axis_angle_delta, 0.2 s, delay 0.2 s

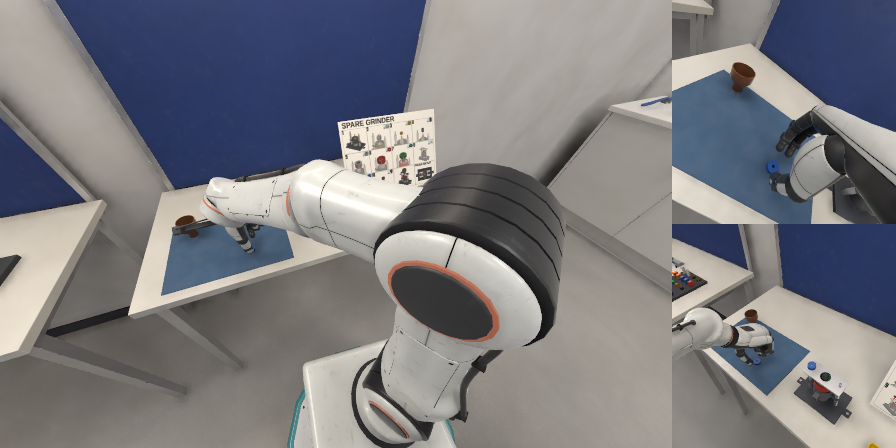R 527 291 51, 0 0 -100, 99 10 0, 39, tips 21 36 176, 33 97 177, 9 97 178, -14 57 94, -30 55 85. Camera 19 137 592, 68 -17 -72, -25 -97 0

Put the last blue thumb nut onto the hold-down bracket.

position: -0.1 0.1 -0.7; gripper: 3.6; thumb: 0.1 0.4 -0.1; middle: 0.0 -0.2 -0.1; ring: 0.0 0.0 -0.1; little: 0.0 0.0 0.0
